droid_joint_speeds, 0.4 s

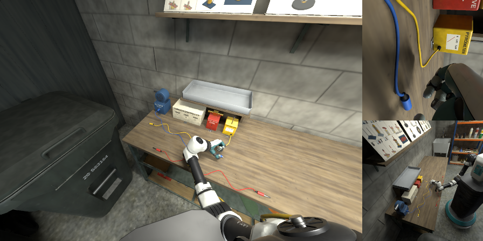R joints 16 -2 77 -61 -89 25, 412 -376 31, -52 -57 -64, 74 -67 0, 14, tips 18 26 107, 17 68 108, 7 43 74, -10 40 66, -21 39 60. Torso joints 330. Base. Camera 96 -25 676, 70 -20 -68, -27 -96 1

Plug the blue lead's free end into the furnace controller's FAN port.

[0.00, 0.01, -0.20, 0.00, 0.09, 0.18, 0.85, 0.000, 0.000, 0.000, 0.000, 0.000, 0.000, 0.000, 0.000, 0.000, 0.000, 0.000, 0.000, 0.000, 0.000, 0.000, 0.000, 0.000, 0.000, 0.000]
